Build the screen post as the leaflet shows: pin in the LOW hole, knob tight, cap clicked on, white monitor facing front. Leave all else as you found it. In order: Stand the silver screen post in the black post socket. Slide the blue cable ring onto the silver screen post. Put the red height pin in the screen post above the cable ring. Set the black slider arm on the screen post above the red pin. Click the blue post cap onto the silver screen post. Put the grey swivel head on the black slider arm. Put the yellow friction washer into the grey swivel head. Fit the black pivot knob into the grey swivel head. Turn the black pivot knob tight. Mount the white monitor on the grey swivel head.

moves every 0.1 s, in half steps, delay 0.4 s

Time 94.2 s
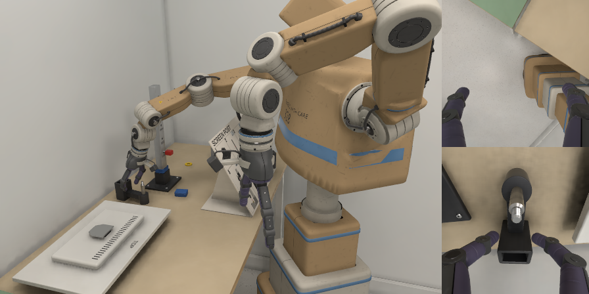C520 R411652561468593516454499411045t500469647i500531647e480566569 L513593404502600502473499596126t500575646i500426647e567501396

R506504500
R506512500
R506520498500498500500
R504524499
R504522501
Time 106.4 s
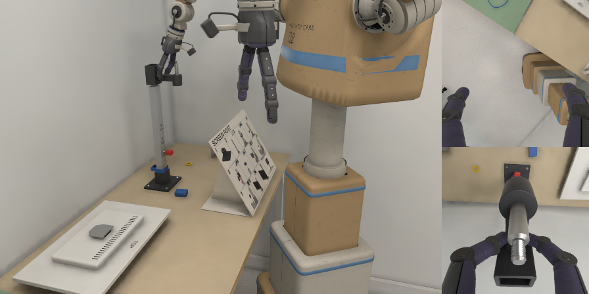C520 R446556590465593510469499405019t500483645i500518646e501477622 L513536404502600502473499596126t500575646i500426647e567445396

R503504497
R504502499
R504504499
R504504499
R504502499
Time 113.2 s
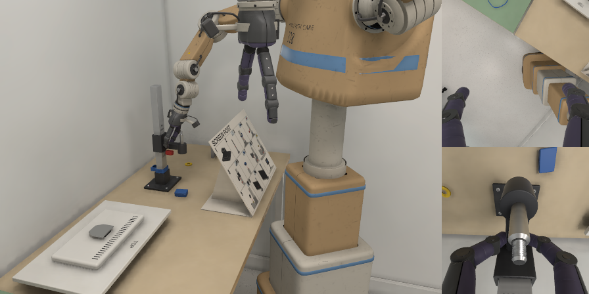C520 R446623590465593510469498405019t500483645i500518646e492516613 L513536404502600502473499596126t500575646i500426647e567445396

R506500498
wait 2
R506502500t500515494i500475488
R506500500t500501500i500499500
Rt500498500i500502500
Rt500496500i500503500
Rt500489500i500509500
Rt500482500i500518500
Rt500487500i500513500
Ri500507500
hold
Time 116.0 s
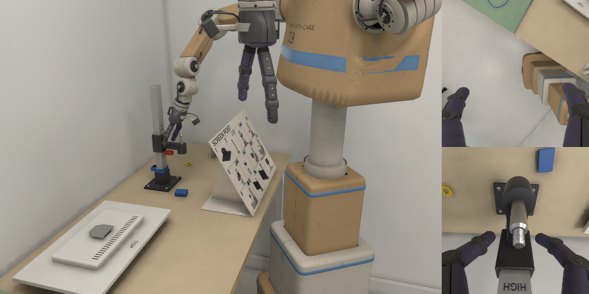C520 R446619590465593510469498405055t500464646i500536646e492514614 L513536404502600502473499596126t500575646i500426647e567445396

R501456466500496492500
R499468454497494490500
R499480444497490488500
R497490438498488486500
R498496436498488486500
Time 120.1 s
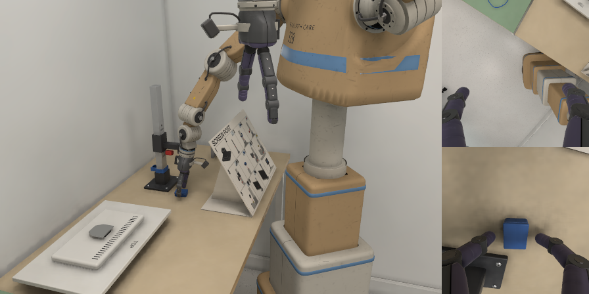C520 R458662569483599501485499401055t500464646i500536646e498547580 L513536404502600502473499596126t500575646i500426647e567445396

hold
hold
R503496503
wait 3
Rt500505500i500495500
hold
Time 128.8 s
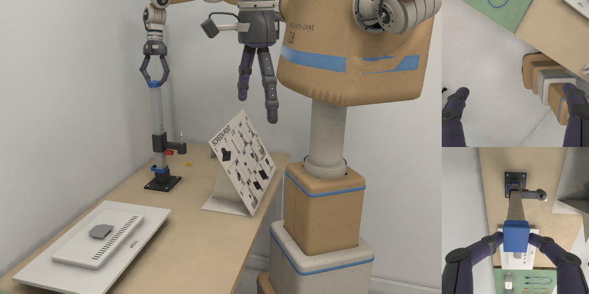C520 R436562594495598483595499468029t500478645i500523646e493482614 L513536404502600502473499596126t500575646i500426647e567445396

R504498499
R504500499
R504502499
R504504499
R504502499
R503500497
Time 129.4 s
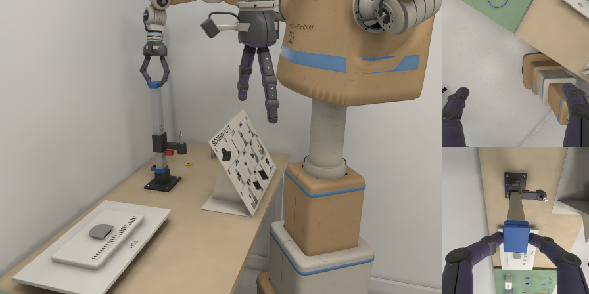C520 R436563595496599483595499468029t500478645i500523646e493482614 L513536404502600502473499596126t500575646i500426647e567445396

hold
hold
R504498499
hold
Rt500520492i500470487
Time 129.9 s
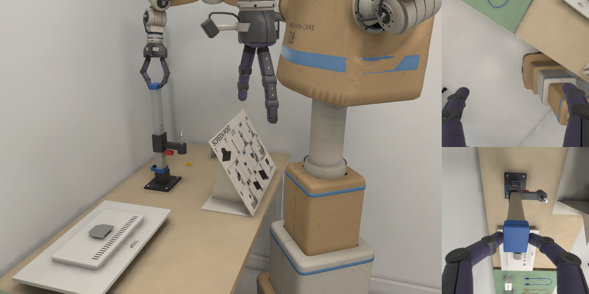C520 R436564595496599483595499468029t500478645i500523646e493483615 L513536404502600502473499596126t500575646i500426647e567445396

R504500499t500530486i500458477
R502502499t500531485i500456475
R502504499
R504506499
R504508499
hold
R504508501
hold
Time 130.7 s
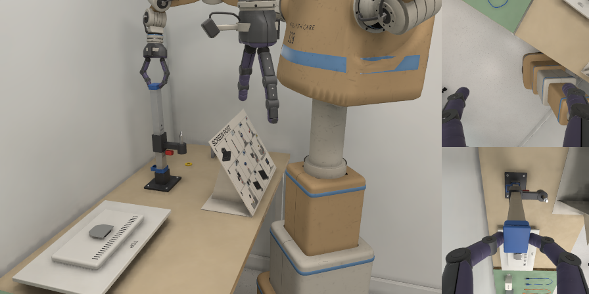C520 R436565595495598483595499468028t500479645i500523646e493483614 L513536404502600502473499596126t500575646i500426647e567445396

hold
R504508501
R504510499
R504512501
R502514501
R502516501
R504516501
hold
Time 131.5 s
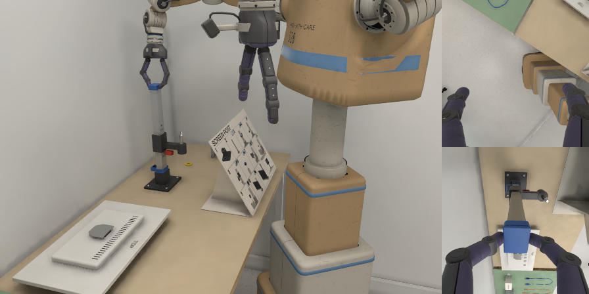C520 R436565594495598483595499468028t500479645i500523646e493484614 L513536404502600502473499596126t500575646i500426647e567445396

R505516503
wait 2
R505514503
R505512503
R505508503
R505506503
R504504501
R506502500
R506498500
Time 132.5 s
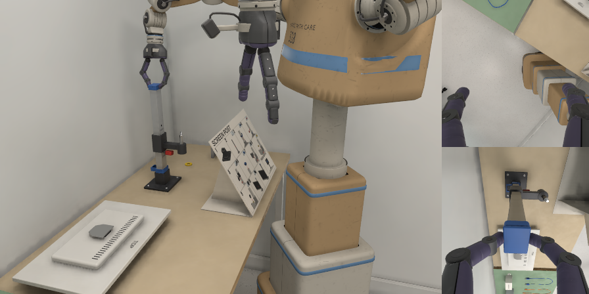C520 R436565594495598483595499468028t500479645i500523645e493484614 L513536404502600502473499596126t500575646i500426647e567445396

R504496501
R504494499
R506492498
hold
hold
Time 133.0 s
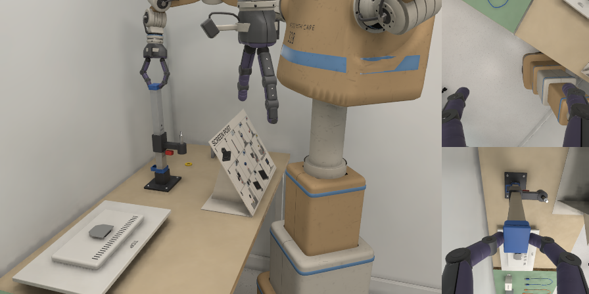C520 R436565595495599483595499468028t500479645i500523646e493483614 L513536404502600502473499596126t500575646i500426647e567445396

R506490498
R505488496
R505488496
hold
hold
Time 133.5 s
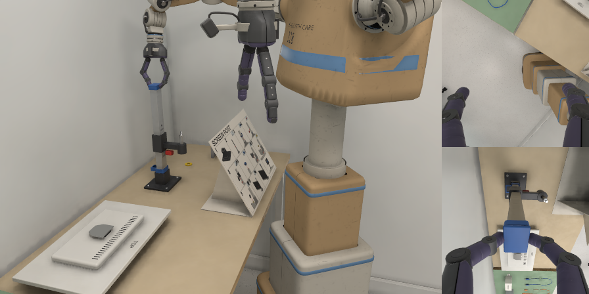C520 R436565595496599483595499468028t500479645i500523646e493483615 L513536405502600502473499596126t500575646i500426647e567445396

hold
hold
hold
R504496501
R504494501
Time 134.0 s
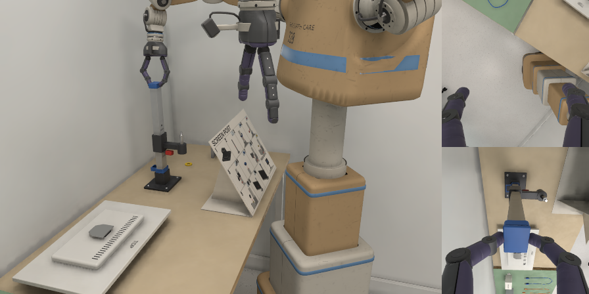C520 R436563595495598483595499468028t500479645i500523646e493483615 L513536404502600502473499596126t500575646i500426647e567445396

R504490499
R504488499
R504486499
R504486499
R504488499
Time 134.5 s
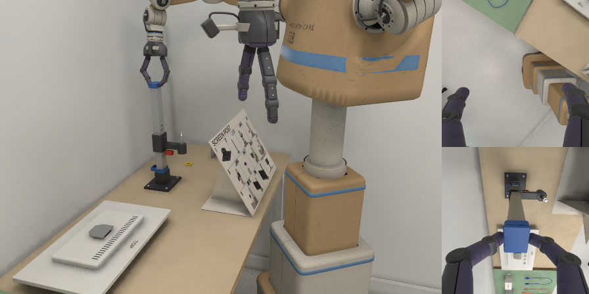C520 R436563595496599483595499468028t500479645i500523646e493482615 L513536404502600502473499596126t500575646i500426647e567445396

R506492498
hold
hold
hold
R504502499
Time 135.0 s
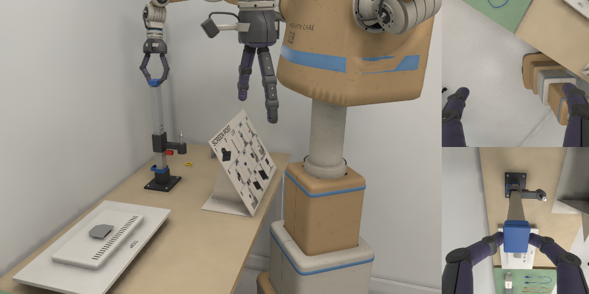C520 R436561595495599483595499468028t500479645i500523646e494481614 L513536404502600502473499596126t500575646i500426647e567445396

R504506499
R504508499
R504506499
R502506499
R504508499
R504506499
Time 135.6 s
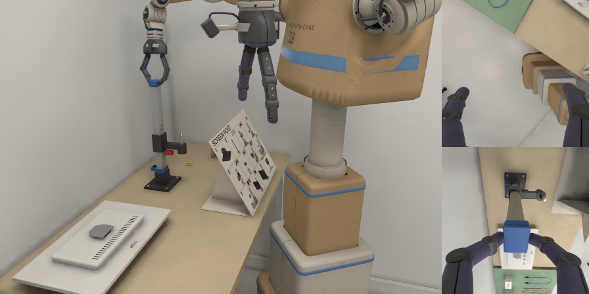C520 R436561595496599483595499468028t500479645i500523646e494482615 L513536404502600502473499596126t500575646i500426647e567445396

hold
hold
hold
R504498499
R504500499
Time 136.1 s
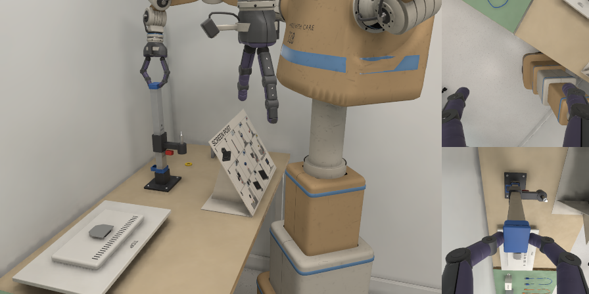C520 R436564595496599483595499468028t500479645i500523646e493483615 L513536404502600502473499596126t500575646i500426647e567445396

R504502499
R504504499
R504504499
R504506499
R504508499
R504508501
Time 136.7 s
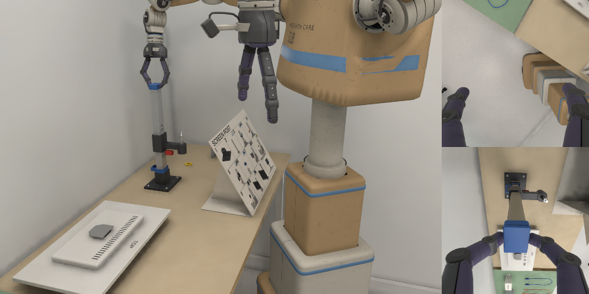C520 R436565595496598483595499468028t500479645i500523646e493483615 L513536404502600502473499596126t500575646i500426647e567445396

R504510501
R504512501
R504514501
R504514501
hold
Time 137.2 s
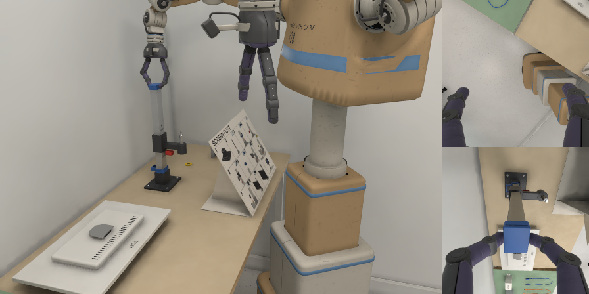C520 R436565595495598483595499468028t500479645i500523646e493484615 L513536404502600502473499596126t500575646i500426647e567445396

hold
R505512503
R505508503
R505506503
R507504502
R507502502
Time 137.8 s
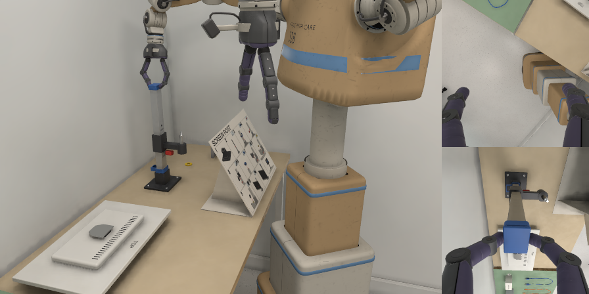C520 R436565594495598483595499468028t500479645i500523645e493484614 L513536404502600502473499596126t500575646i500426647e567445396

R504500501
R506498500
R506496500
hold
hold
R506494498
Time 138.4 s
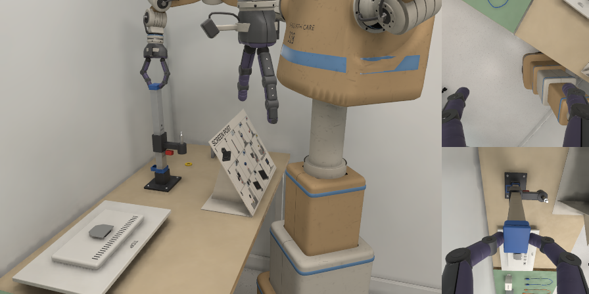C520 R436565595495598483595499468028t500479645i500523646e493484615 L513536404502600502473499596126t500575646i500426647e567445396

hold
hold
R503492497
hold
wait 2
R505494496
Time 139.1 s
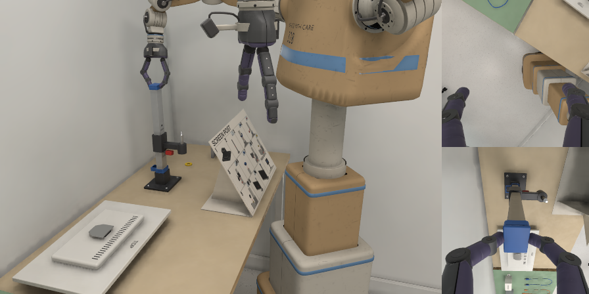C520 R436565595496599483595499468028t500479645i500523646e493483615 L513536404502600502473499596126t500575646i500426647e567445396

hold
R505496496
R506498498
R506498498
R504500499
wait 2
Rt500524489i500465483
Rt500508497i500487496
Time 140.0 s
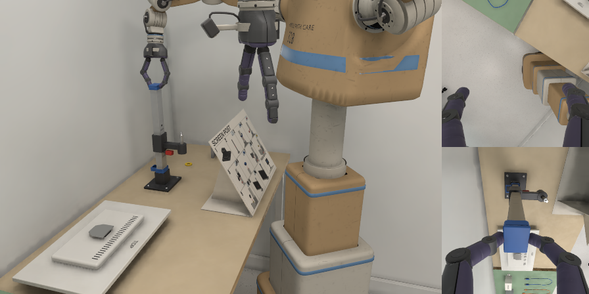C520 R436565595495598483595499468028t500478645i500523646e493483615 L513536404502600502473499596126t500575646i500426647e567445396

Rt500499500i500501500
Rt500497500i500503500
Rt500496500i500505500
Rt500490500i500510500
Rt500490501i500508501
Rt500494501
hold
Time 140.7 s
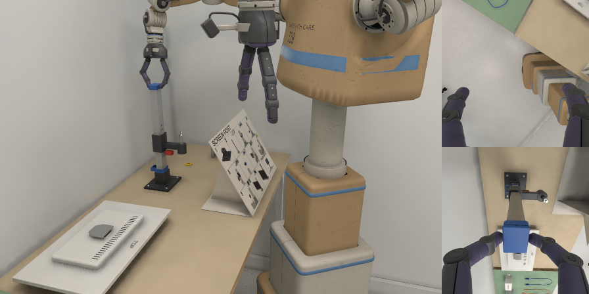C520 R436565595496598483595499468034t500475645i500526646e493484615 L513536404502600502473499596126t500575646i500426647e567445396

hold
R504492499
R504486501
R508480506500502500500
R512478513500504500500
R519480524500508500500
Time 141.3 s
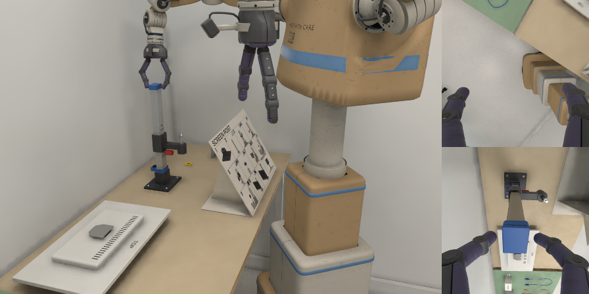C520 R436565595496599483595499468052t500465646i500534647e493484615 L513536404502600502473499596126t500575646i500426647e567445396

R526484534502512499500
R534490544502516499500
R540496551501520498500
R545506556501524498500
R546516558504524499500
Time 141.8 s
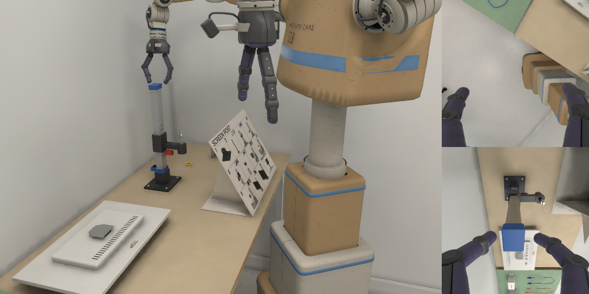C520 R438561598495599484594499465052t500465646i500534647e496482618 L513536404502600502473499596126t500575646i500426647e567445396

R547522561504526499500
R546524560503526497500
R544528558503526497500
R544532560503528497500
R543538554503530497500
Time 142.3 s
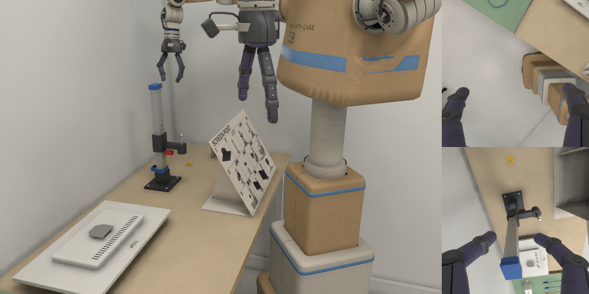C520 R448562612493599486585499447052t500465646i500534647e506485630 L513536405502600502473499596126t500575646i500426647e567445396

R541544549503528497500
R539548543503528497500
R539554543501530496500
R539558543501530496500
R539556543503528497500
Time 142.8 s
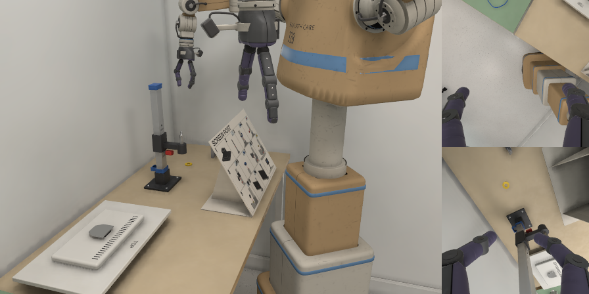C520 R461573630493599491566498425052t500465646i500534647e518493640 L513536405502600502473499596126t500575646i500426647e567445396

R539556543503530497500
R539558543501530496500
R537558543501530496500
R537556541503530497500
R536554540503528497500
